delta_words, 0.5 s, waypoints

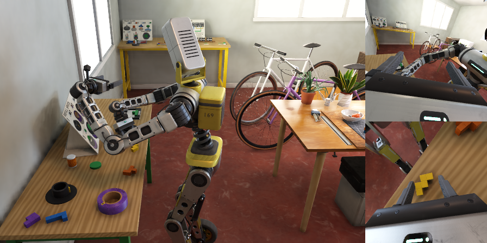R -292 886 1513, 43 82 -37, -65 0 -76, 60. L -353 499 1435, 48 7 88, 88 2 -48, 110. Base. Camera 951, 0 45 89, 100 0 0

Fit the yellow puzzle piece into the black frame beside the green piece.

R right 18 down 37 near 16 ccw 1 L right 0 B500500500
